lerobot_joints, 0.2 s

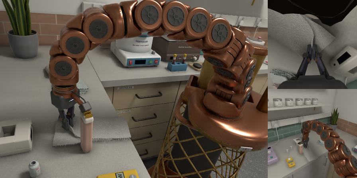R joints 23 18 19 10 -21 26 -127, 467 -485 29, -1 0 -100, 97 -24 -1, 3. Torso joints 584. Camera 862 -147 472, -83 -27 -49, -38 92 13
{"j1.pos": 23.0, "j2.pos": 18.3, "j3.pos": 18.7, "j4.pos": 10.4, "j5.pos": -21.5, "j6.pos": 26.3, "j7.pos": -126.7, "grip.pos": 4, "t1.pos": 583.7}

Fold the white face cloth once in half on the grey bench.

{"j1.pos": 23.0, "j2.pos": 18.2, "j3.pos": 18.8, "j4.pos": 10.3, "j5.pos": -21.2, "j6.pos": 26.5, "j7.pos": -127.0, "grip.pos": 0, "t1.pos": 583.7}
